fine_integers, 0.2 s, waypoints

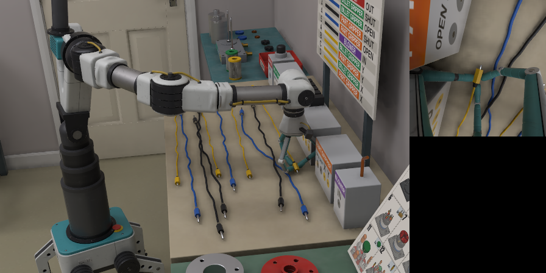R 546 -616 -18, 0 0 -100, -87 50 0, 14, tips 0 -14 166, 12 6 167, -11 6 167. Base. Camera -250 -1905 877, 33 83 -45, 91 -40 -6
54569,-61609,-1846,15733,-27184,79,1353,0,-1359,16588,1157,648,16663,-1132,566,16652,0,0,0

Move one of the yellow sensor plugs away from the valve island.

54549,-61553,-326,15734,-27184,73,0,0,-1059,16488,957,348,16563,-932,366,16552,2,8,0
